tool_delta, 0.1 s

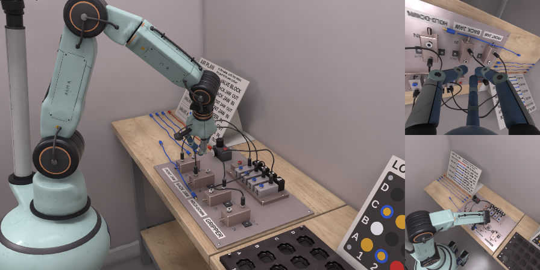R -20 590 1122, -8 92 39, -20 -40 90, 14, tips 0 -19 147, 10 8 149, -10 8 149. Camera 755, -1 44 90, 100 2 0

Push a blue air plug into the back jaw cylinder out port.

R489500504492499502499t500500499i500500500m500500500
